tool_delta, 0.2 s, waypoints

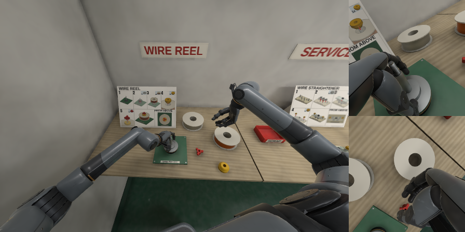R 235 455 466, -77 64 3, 64 77 -3, 27, tips 17 25 124, 25 68 125, 6 68 125, -13 40 67. L -21 603 414, 29 96 3, -23 10 -97, 35, tips 17 -14 119, 27 -87 121, 6 -43 73, -13 -40 65. Base. Camera 657, 0 67 74, 100 0 0

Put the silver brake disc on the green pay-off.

R501500500500500500499t500500500i500500500m500501500r500500500 L498503505500500500514t500514501i500500500m500499502r500500501 B500500500
